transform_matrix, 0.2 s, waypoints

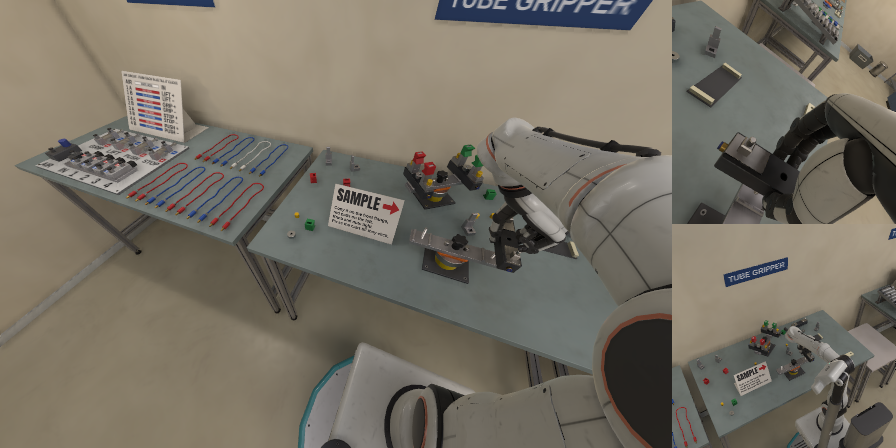R 512 -104 167, 2 0 -100, 3 -100 0, 34, tips 21 38 176, 33 93 178, 9 93 178, -14 61 79, -31 60 72. Base. Camera 13 185 643, 61 25 -76, 38 -93 0
matrix: 0.999 0.029 0.023 0.512 0.029 -1.000 -0.004 -0.104 0.023 0.005 -1.000 0.167; gripper: 0.034; thumb: 0.021 0.038 0.176; index: 0.033 0.093 0.178; middle: 0.009 0.093 0.178; ring: -0.014 0.061 0.079; little: -0.031 0.060 0.072
base: 0.000 0.000 0.000

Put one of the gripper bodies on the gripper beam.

matrix: 0.999 0.025 0.030 0.512 0.025 -1.000 -0.007 -0.104 0.029 0.008 -1.000 0.163; gripper: 0.020; thumb: 0.023 0.064 0.168; index: 0.032 0.080 0.174; middle: 0.009 0.080 0.173; ring: -0.014 0.060 0.079
